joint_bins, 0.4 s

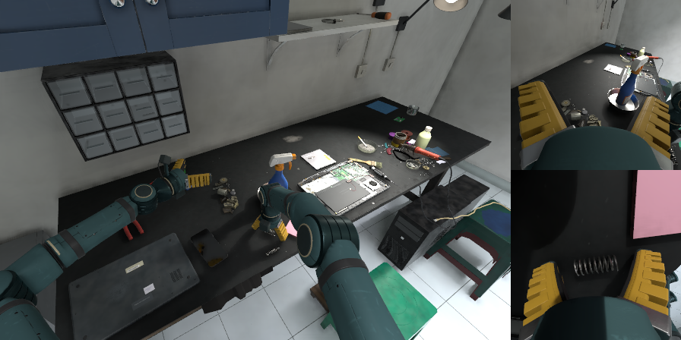R joints -22 91 -4 43 -18 55 46, 653 112 772, 0 0 -100, -23 -97 0, 77. L joints 80 80 81 99 -27 3 -74, 664 369 1012, 92 -39 -9, -39 -92 0, 87. Torso joints 130. Camera 93 21 1537, 75 19 -64, 25 -97 0

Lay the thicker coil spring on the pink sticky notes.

128 128 128 128 128 128 128 117 128 128 128 128 128 128 128 255 128
